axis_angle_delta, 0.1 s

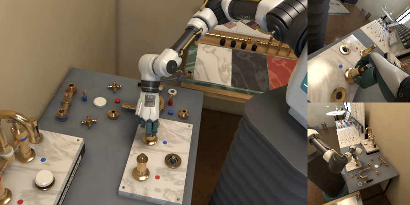R 290 -347 87, 0 0 -100, 49 87 0, 22, tips 15 28 124, 24 65 125, 6 64 125, -10 43 56, -22 42 51. Base. Camera 701 304 938, -39 -62 -69, -88 46 8

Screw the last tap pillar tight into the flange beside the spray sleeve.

position: 0.0 -0.1 -0.1; rotation: 0.01 0.00 -1.00 12.7; gripper: 0.7; thumb: 0.3 2.1 -0.7; index: -0.1 -0.9 -0.2; middle: 0.0 -1.1 -0.4; ring: 0.0 0.0 0.0; little: 0.1 -0.1 0.1
base: 0.0 0.0 0.0
